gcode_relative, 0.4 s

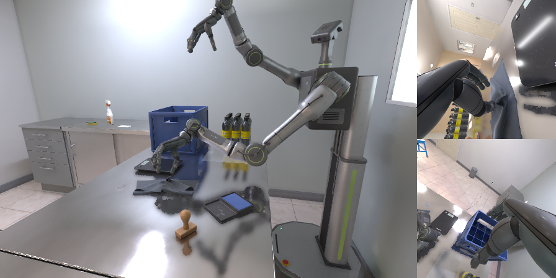R 696 140 612, 0 0 -100, 100 0 0, 114, tips 18 -13 147, 25 124 148, 5 125 149, -15 125 145, -33 123 122. L 779 491 63, -13 63 -77, -88 -43 -20, 41, tips 18 -27 148, 25 -85 149, 5 -85 149, -15 -85 144, -33 -88 130. Camera 386 1270 426, 23 -94 -25, -97 -24 -1

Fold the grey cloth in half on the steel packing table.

T2 G91 G1 X-7.2 Y19.0 Z0.0 A-9.9 B-0.4 C-4.0 S68.1
T2 M100 (thumb) 0.0 12.6 0.0
T2 M100 (index) 0.0 -12.6 0.0
T2 M100 (middle) 0.0 -12.1 0.1
T2 M100 (ring) 0.0 -12.7 0.1
T2 M100 (little) -0.1 -10.5 0.0
